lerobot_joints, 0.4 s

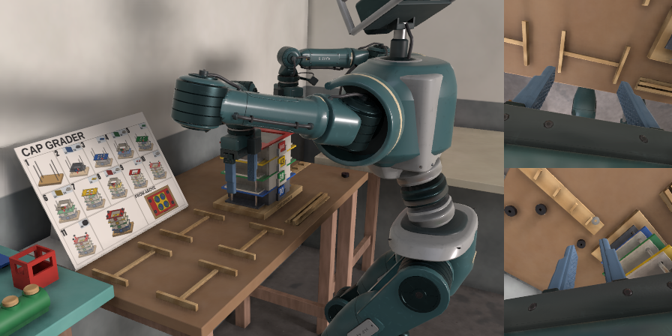R joints 102 61 -95 107 -83 93 -10, 437 -291 191, 1 0 -100, -83 56 -1, 31. L joints 111 54 -108 133 -81 81 -104, 326 183 162, 0 0 -100, -1 -100 0, 84. Torso joints 334. Base. Camera -259 1159 584, 47 -82 -32, -87 -49 0
{"right_j1.pos": 101.8, "right_j2.pos": 61.3, "right_j3.pos": -95.5, "right_j4.pos": 107.2, "right_j5.pos": -83.4, "right_j6.pos": 92.8, "right_j7.pos": -10.0, "right_grip.pos": 28, "left_j1.pos": 110.6, "left_j2.pos": 53.7, "left_j3.pos": -107.8, "left_j4.pos": 132.7, "left_j5.pos": -81.5, "left_j6.pos": 81.2, "left_j7.pos": -103.8, "left_grip.pos": 76, "t1.pos": 333.5, "forward.pos": 0.0, "left.pos": 0.0, "turn_left.pos": 0.0}

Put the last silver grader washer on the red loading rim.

{"right_j1.pos": 98.8, "right_j2.pos": 59.6, "right_j3.pos": -99.9, "right_j4.pos": 108.4, "right_j5.pos": -86.6, "right_j6.pos": 86.1, "right_j7.pos": 45.4, "right_grip.pos": 28, "left_j1.pos": 110.8, "left_j2.pos": 53.7, "left_j3.pos": -107.6, "left_j4.pos": 132.7, "left_j5.pos": -81.3, "left_j6.pos": 81.4, "left_j7.pos": -103.9, "left_grip.pos": 76, "t1.pos": 332.2, "forward.pos": 0.0, "left.pos": 0.0, "turn_left.pos": 0.0}
